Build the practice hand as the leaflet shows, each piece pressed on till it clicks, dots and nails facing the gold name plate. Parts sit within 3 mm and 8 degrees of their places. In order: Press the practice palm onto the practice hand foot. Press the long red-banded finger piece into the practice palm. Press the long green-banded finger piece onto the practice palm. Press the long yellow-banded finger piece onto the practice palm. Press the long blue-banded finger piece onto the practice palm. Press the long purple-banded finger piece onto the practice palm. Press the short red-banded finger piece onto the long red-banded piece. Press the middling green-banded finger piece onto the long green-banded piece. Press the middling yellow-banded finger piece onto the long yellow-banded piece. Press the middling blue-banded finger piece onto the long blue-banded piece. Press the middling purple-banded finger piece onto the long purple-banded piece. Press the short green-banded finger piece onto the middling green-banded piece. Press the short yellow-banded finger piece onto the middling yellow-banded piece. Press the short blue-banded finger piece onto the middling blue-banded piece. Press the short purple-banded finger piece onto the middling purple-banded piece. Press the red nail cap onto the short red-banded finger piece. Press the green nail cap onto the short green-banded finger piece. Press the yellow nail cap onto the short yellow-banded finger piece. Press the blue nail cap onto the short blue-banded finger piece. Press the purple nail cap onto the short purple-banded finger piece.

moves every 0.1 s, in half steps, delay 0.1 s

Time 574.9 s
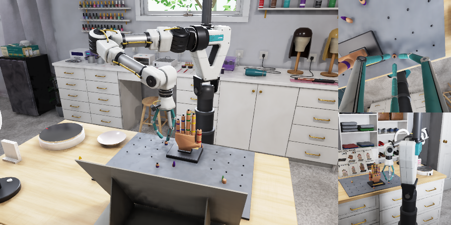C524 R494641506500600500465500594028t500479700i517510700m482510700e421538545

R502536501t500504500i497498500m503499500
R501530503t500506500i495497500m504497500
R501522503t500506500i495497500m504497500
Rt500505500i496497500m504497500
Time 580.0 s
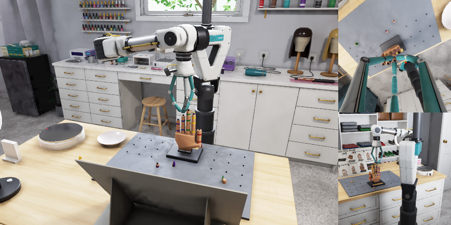C524 R512599486500600500481500598010t500489699i509505699m489506699e433542523

R504500502505500503500
R506506501509500504500
R506510501510500503500
R505512503
R503510504
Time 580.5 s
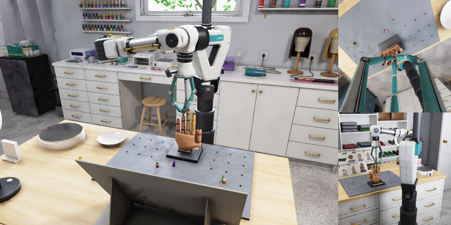C524 R512600486499600504482496598010t500489699i509505699m489506699e435543521

R500508504
hold
hold
hold
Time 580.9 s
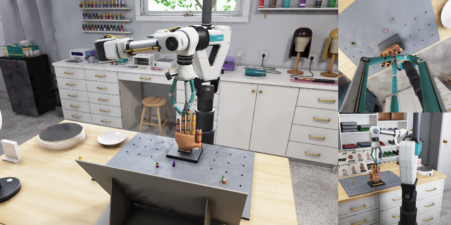C524 R512601486499600505482495598010t500489699i509505699m489506699e435543521

hold
R503500504t500511496i483491493m516491493
R503502504t500516494i478488489m522488490
R503508504i477487489m522488489
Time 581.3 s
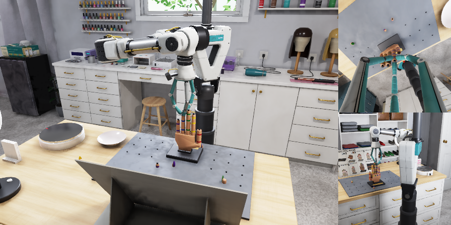C524 R512602486499600504482495598009t500489698i509505699m490506699e435543521

R503510504t500516494
R503510504
hold
hold
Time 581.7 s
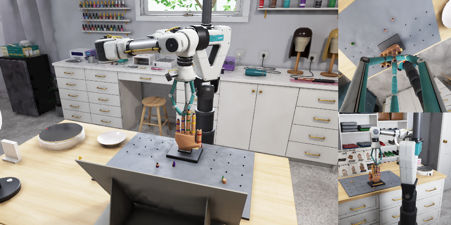C524 R512602486499600504482496598008t500489698i509505699m490505698e435543521

R500504504t500512496i483490493m516491494
R500500504t500504499i494497498m506497498
Rt500499500i500501500m499500500
R503498504t500499500i501501500m499501500
Rt500499500i501501500m499501500
R503494504t500498500i502501500m498501500
R501476503t500497500i502501500m498501500
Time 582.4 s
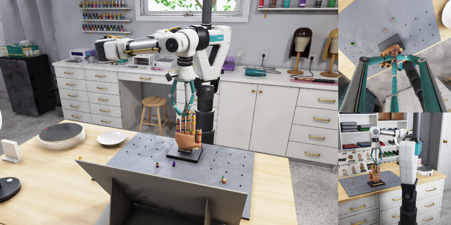C524 R512602486499600504482495598013t500487699i511506699m488506698e435543521

R497456501
R485442489i503502500
R468442474t500498500i504502500m498502500
R442470450497500501500t500497501i503502500m497502501
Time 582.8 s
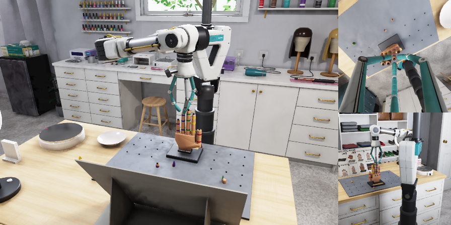C524 R511597485499600504482495598018t500484699i513507699m486507698e435542521

R423508434t500496501i503502500m497502501
R412546425496500500500m498501501
R413572427494500499500
R421590433
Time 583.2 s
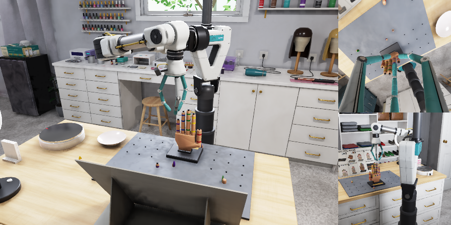C524 R499598474499600504481496598027t500480700i518510699m483510699e431541527

R430604442494500499500
R443616453
R457624464
R474628481496500500500
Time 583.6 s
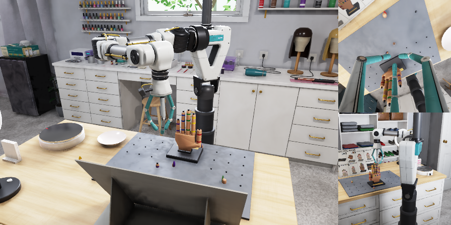C524 R488615464500600502481498598027t500480700i518510699m483510699e429543530

R488626492
R496610500
R501586503
R501556503
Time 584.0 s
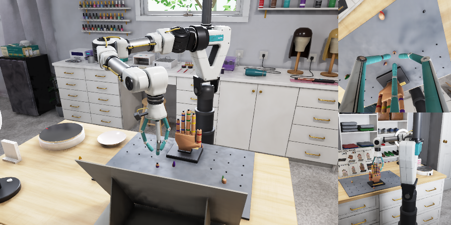C524 R485633462500600501481499598027t500480700i518510699m483510699e429545529

R503530504
hold
hold
hold
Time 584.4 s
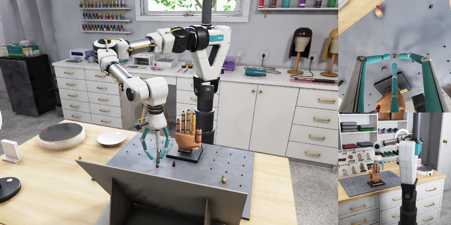C524 R485641462500600500481500598027t500480700i518510699m483510699e430546528

hold
R501508503
R501520503
R501532503
R501534503t500503500i498499500m502499500
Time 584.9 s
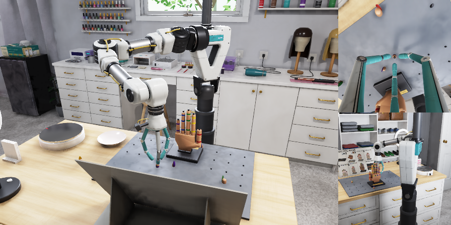C524 R485643462500600500481500598027t500480700i518510699m483510699e430547528

R501528503t500505500i496498500m504498500
R501520503t500505500m504498500
Rt500505500i496498500m504498500
Rt500504500i496498500m504498500
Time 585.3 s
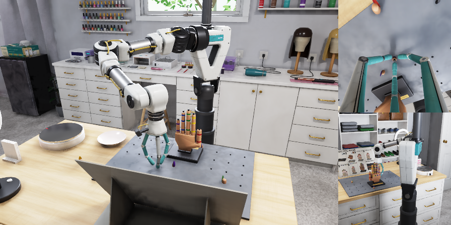C524 R485648462500600500481500598018t500485700i514508699m487508699e431548527

Ri496498500
Rt500503499i497498499m504498499
R502494501t500508497i492496497m509495496
R502488501t500510497i490494496m511493496
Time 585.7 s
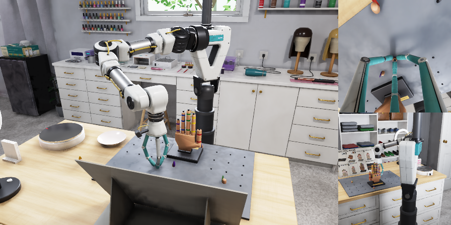C524 R485649462500600500481500598011t500489699i511506699m490506699e431548527

R501474503t500508497
R503460504i490494496m510493496
R503446504
R503440504t500507498
